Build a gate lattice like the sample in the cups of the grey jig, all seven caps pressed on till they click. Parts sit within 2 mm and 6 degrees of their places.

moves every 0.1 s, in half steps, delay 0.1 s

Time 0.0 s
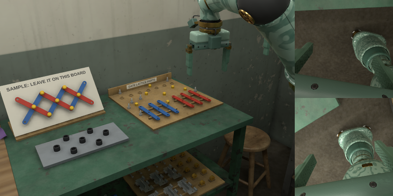C525 R621581504500600500596500527110e693533506 L544582459500600500596500527110e553519387

hold
R511498500
R528498501
R552498503 L501498499
R578498503
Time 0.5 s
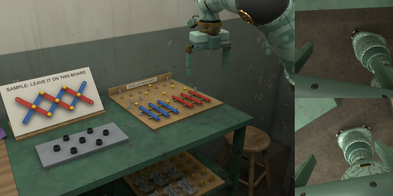C525 R624581504500600500596500527110e695533507 L544582459500600500596499527110e553519388

R595498504
R603500504
R605500505
R605498505
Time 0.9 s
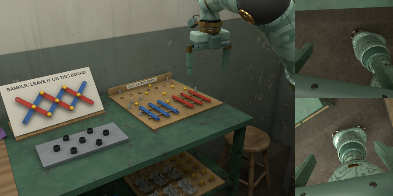C525 R644581505499600500596500527110e713533511 L544582459501600500596499527110e553519387

R606498504
R606500504
R605500505
R603498507
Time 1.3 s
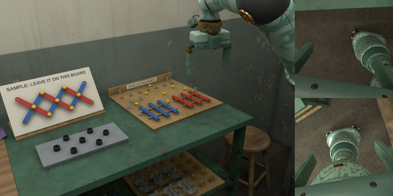C525 R668581507499600500596501527110e740535510 L544582459501600500596499527110e553519387

R600498507
R597498506
R582498505
R562498501
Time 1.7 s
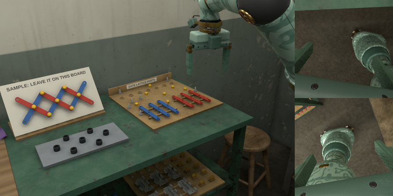C525 R686581508499600500596501527110e755538505 L545582459501600500596499527110e553519387

R537500501 L500500500
R514500500
R503498500
hold
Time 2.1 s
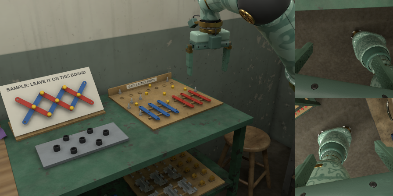C525 R692581508500600500596500527110e763540501 L545582459500600500596500527110e553519387

hold
hold
B500501499
B500504494
B501511485
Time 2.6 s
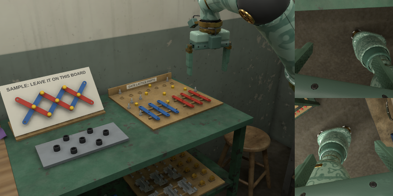C525 R692581508500600500596500527110e763539501 L544582459500600500596500527110e553519388

B502518473
B503526462
B504533453
B505539444
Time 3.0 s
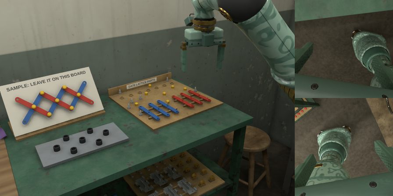C525 R692581503500600500599500517110e761539489 L540582470500600500599500517110e541519398

B506543436
B507549428
B508552424
B509556419
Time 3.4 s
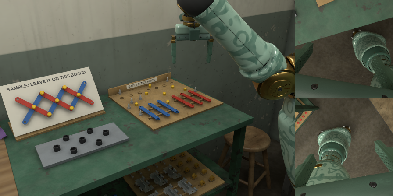C525 R690581496500600500600500500110e757539473 L535582489500600500600500500110e526519415

B509557417
B509557417
B508556418
B508554420
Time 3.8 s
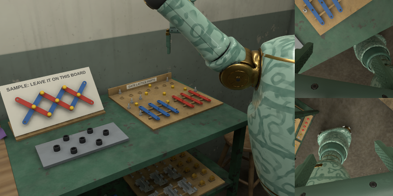C525 R685581485500600500596500473110e742539442 L533582520500600500596500473110e504519454

B508552424
B507549429
B506544436
B505538445
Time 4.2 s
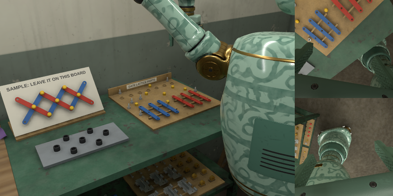C525 R680581479500600500590500456110e730539428 L537582541501600500590499456110e497519479

B504532453
B503526463
B502519473
B501511484
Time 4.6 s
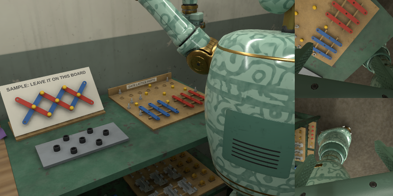C525 R676581475500600500583500445110e717539417 L542582555500600500583500445110e494519500

hold
hold
hold
hold
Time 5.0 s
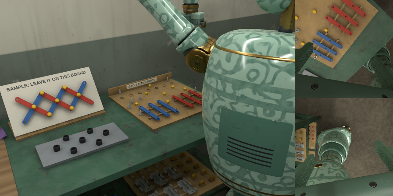C525 R676581474500600500582500443110e715539415 L543582557500600500582500443110e494519505

hold
hold
hold
L500500500
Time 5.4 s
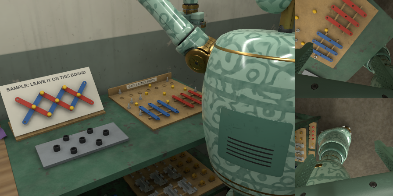C525 R675581474500600500582500443110e715539415 L543582557500600500582500443110e494519505

L497502508503498506500
L491506525507496513500e509500519
L488508548515492522500e513506537
L484510570522488529500e521510551
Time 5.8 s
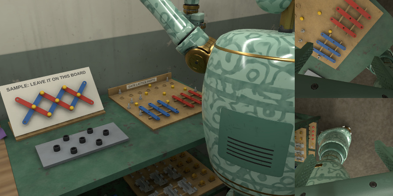C525 R675581474500600500582500443110e715539415 L542583560494600503583506445110e495519506

L482512589530484532500e528512561
L485510606539482535500e532518571
L490508617547480532500e534528576
L496504620553480527500e532538574
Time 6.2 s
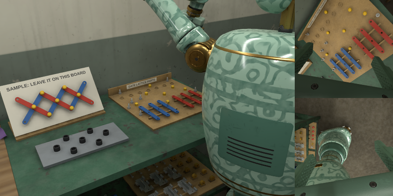C525 R675581474500600500582500443110e715539415 L539585580470593523584537460110e501521519

L500502619558480520500e528546570
L503498610559480513500e524548563
L502498598558482508500e519550554
L501496582552486505500e512548544
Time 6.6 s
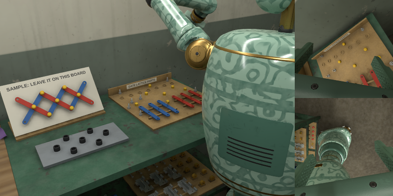C525 R675581474500600500582500443110e715539415 L539586603453573549581558492110e507529533

L500496564542488501500e506542533
L499496545534492498500e504532521
L498496524521496499500
L500496508
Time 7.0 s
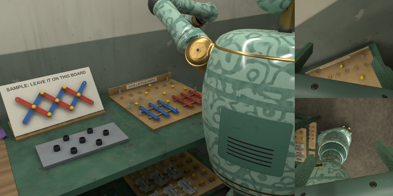C525 R675581475500600500582500443110e715539415 L539586616447557562580558514110e510538541

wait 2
L500500500
hold
L494498500501500499500
L482492501503496497500
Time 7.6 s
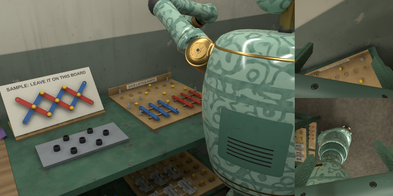C525 R675581474500600500582500443110e715540415 L539585616447556564580558516110e510538541

L460488502503492494500
L438486501502488493500
L421488501502484490500
L408492499502482484500
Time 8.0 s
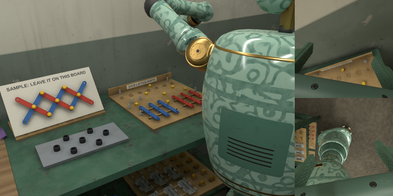C525 R675581474500600500582500443110e715540415 L531583617446557562581555520110e505540539

L400502496502480482500
L400518493499480479500e440558472
L408536491496482476500
L427554493494486473500e455582479
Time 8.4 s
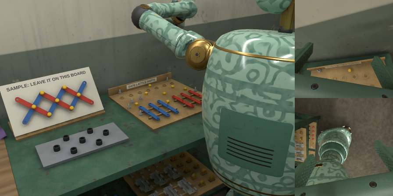C525 R675581474500600500582500443110e715540415 L511584616446564555584544532110e492551533

L452570496491490473500
L484576501489496471500e486594500
Re500496500 L515580507489502471500e504600510
L546578514492508472500
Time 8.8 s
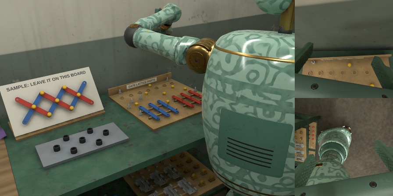C525 R675581474500600500582500443110e715540415 L501597615457577548589528535110e485570531

L577566520492514474500
L596556522492518477500
L610534525496522479500
L613518522498522483500
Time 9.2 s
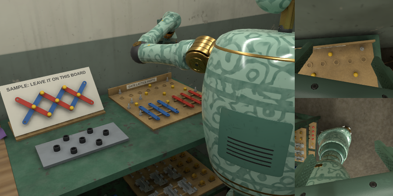C525 R675581474500600500582500443110e715539415 L515612619477586545596512526110e492588537

L607504519500522486500
L599496516502520490500
L579492510503516492500
L556490507503512494500
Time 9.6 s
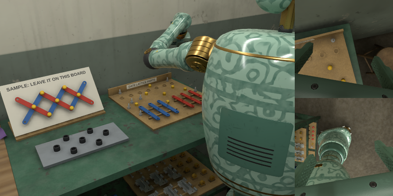C525 R675581474500600500582500443110e715539415 L537614624493588546599502510110e505596544

L531492504
L513496502501504499500
hold
hold
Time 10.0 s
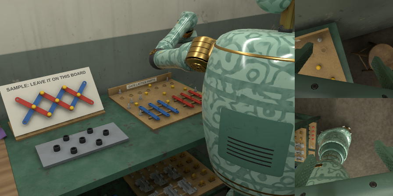C525 R675581474500600500582500443110e715539415 L546613625498588548600500505110e509597546

hold
hold
hold
L501492501503500500500
L505476511508502500500
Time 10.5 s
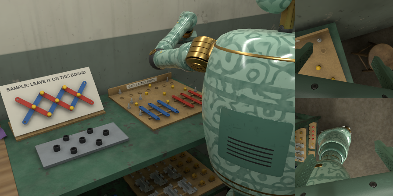C525 R675581474500600500582500443110e715539415 L546612625498588548600499504110e509597546

L509454521517504498500e522508509
L511432531526504498500e538518511
L505414537531502498500e549524514
L492400538535498497500e562524516
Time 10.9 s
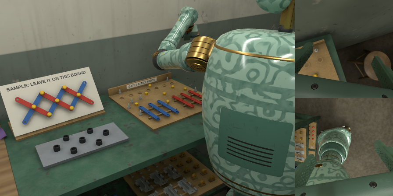C525 R675581474500600500582500443110e715539415 L547602630501580560600498502110e513598548

L472402532535492497500e572526514
L450410523531486498500e580526512
L430436511524478499500e590524511
L417472497513472496500e596522505
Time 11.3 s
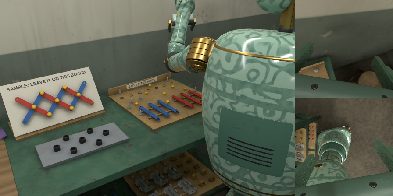C525 R675581474500600500582500443110e715539415 L540583636498565576600495507110e528603551

L411516482499470496500e599520499
L417558468485472495500e601514495
L433592456472476497500e598510489
L456614445463480496500e591504485
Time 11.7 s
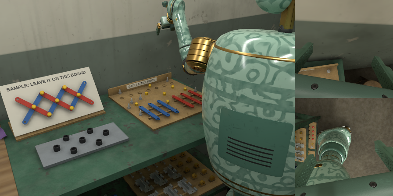C525 R675581474500600500582500443110e715540415 L523588632487568572596491525110e548607552

L477624436458486496500e584502484
L496620435458492496500e573500483
L509606437460498496500e563498484
L513580447466500496500e546494487
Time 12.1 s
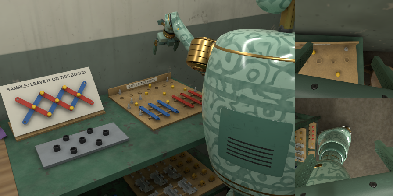C525 R675581474500600500582500443110e715540415 L520613620485586550594496534110e565608548

L512554461476500498500
L506526478487500498500
L502510490
hold
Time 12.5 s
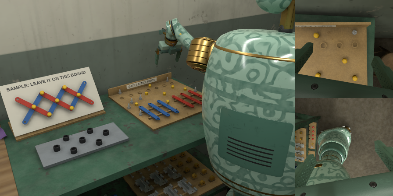C525 R675581474500600500582500443110e715539415 L522623613487592537594499534110e571608546

hold
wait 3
L490496498500498500500e504490504
L469490494500492500500e501478510
L439484486500484500500e494466520
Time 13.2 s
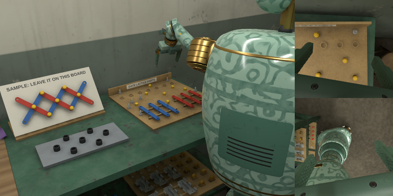C525 R675581474500600500582500443110e715540415 L521623613487592537594499535110e571607546

L410480473500478500500e487450527
L389484454496472498500e481434532
L383494435490470496500e475420532
L390512417483474494500e471414530
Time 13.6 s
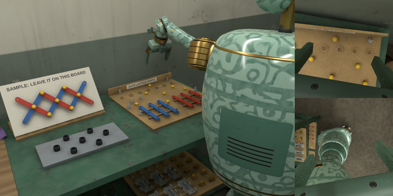C525 R675581475500600500582500443110e715540415 L504620608483593534588499548110e569597552

L410530403478480491500e467410526
L437546400473488487500e466412519
L465552403472496482500e463418513
L489552416472504482500e466430508
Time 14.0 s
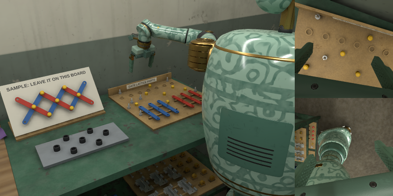C525 R675581474500600500582500443110e715540415 L486625589486597518580500560110e562579557

L504546432476508484500e470442504
L511534454482510487500e477456499
L509518472489508491500
L505506487
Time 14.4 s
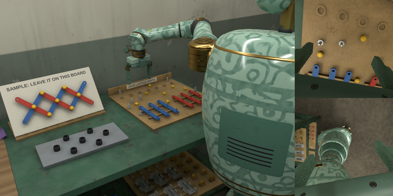C525 R675581474500600500582500443110e715539415 L486635575499600503583500556110e556566558

hold
hold
hold
hold
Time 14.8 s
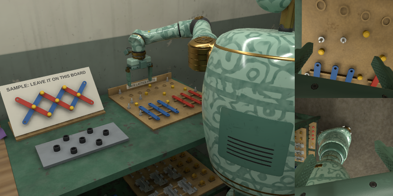C525 R675581474500600500582500443110e715539415 L486636574500600501584500555110e555566558

hold
L500510500500500500460
L500522500500500500460
L497540500500500500460
L497552500500500500460
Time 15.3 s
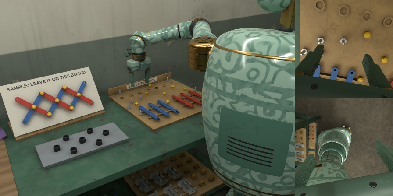C525 R675581474500600500582500443110e715539415 L486639574500600500584500555070e555567558

L497558500500500500460
L497554500500500500487e489526503
L499542501
L500530500
